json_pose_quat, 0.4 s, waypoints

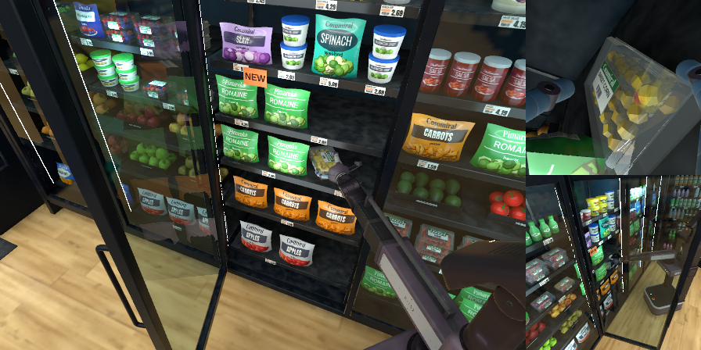R 871 -137 66, 93 -24 -27, -26 7 -96, 115, tips 0 -49 145, 66 34 148, -63 35 148. Camera -148 575 999, 72 -27 -63, -36 -93 -1
{"arm": {"position": [0.871, -0.137, 0.066], "rotation": [0.372, -0.485, 0.631, -0.478], "gripper": 0.115, "thumb": [0.000, -0.049, 0.145], "index": [0.066, 0.034, 0.148], "middle": [-0.063, 0.035, 0.148]}}

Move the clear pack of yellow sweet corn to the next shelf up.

{"arm": {"position": [0.864, -0.131, 0.079], "rotation": [0.366, -0.459, 0.631, -0.508], "gripper": 0.100, "index": [0.043, 0.030, 0.152], "middle": [-0.037, 0.035, 0.151]}}
